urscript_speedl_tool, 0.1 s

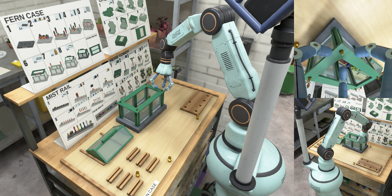R 87 654 1038, -11 96 -25, -31 -27 -91, 46, tips 0 -31 133, 26 16 132, -27 15 133. Base. Camera 810, 0 57 82, 100 0 0

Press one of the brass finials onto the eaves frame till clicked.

speedl(in_tool([0.001, 0.005, -0.006, 0.00, 0.00, 0.00]), a=5)
rq_move(172)
set_thumb([0.000, 0.000, 0.000])
set_index([0.000, 0.000, 0.000])
set_middle([0.000, 0.000, 0.000])
set_base([0.000, 0.000, 0.00])
